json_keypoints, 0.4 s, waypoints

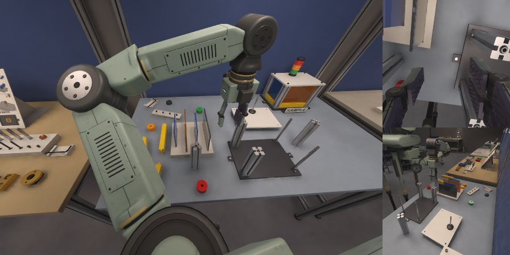R 523 -242 203, 0 -1 -100, -4 -100 1, 54. Base. Camera 235 -22 500, 69 -19 -70, -27 -96 0
{"arm": {"points": [522.5, -240.4, 323.0, 524.1, -204.7, 202.7, 521.6, -278.5, 203.4]}, "base": [0.0, 0.0, 0.000]}

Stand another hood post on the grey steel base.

{"arm": {"points": [485.5, -111.4, 303.8, 477.1, -75.0, 183.9, 494.2, -146.9, 183.6]}}
